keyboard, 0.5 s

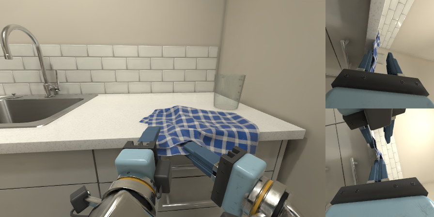R 62 173 261, -60 -9 79, 5 -100 -7, 2. L -18 160 275, 16 -4 99, -10 -100 -3, 41. Camera 1089, 0 29 96, 100 0 0

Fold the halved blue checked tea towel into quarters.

R> x2 L> f1 s1 j2 x13
